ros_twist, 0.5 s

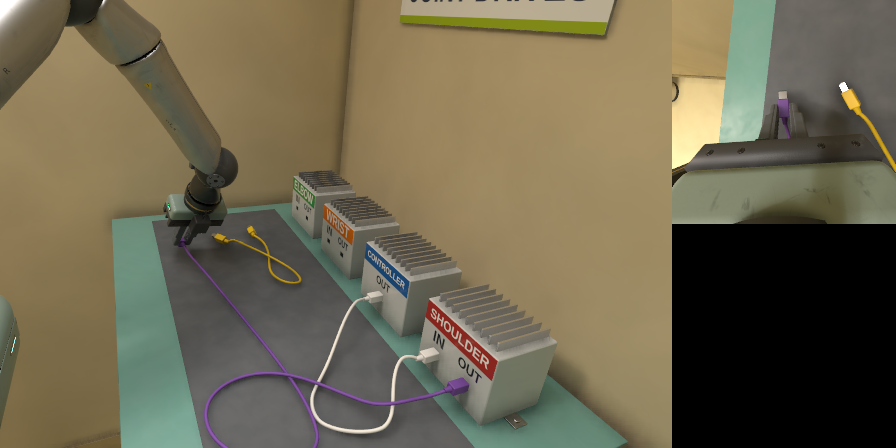R 405 400 39, -26 47 -84, 96 19 -19, 15. Camera 301 -509 484, 42 81 -41, 90 -43 8

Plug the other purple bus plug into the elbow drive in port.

twist: {linear: {x: -0.001, y: 0.002, z: 0.003}, angular: {x: 0.00, y: 0.00, z: 0.00}}
gripper: {position: 0.007}
